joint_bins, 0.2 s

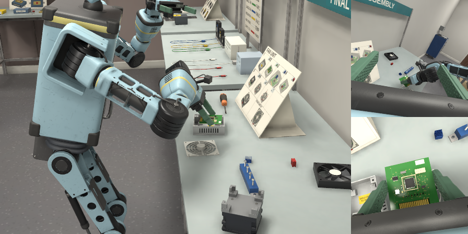R joints 73 30 -76 121 -150 104 90, 460 -118 121, 56 -12 -82, -22 -98 -1, 83. L joints 44 47 13 134 -79 64 2, 386 216 461, 49 -87 -7, -86 -50 14, 110. Torso joints 489. Base. Camera 237 -1605 756, 6 92 -39, 100 -7 -2

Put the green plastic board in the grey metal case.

155 98 94 107 143 120 155 169 128 128 128 128 128 128 128 255 128 128 128 128
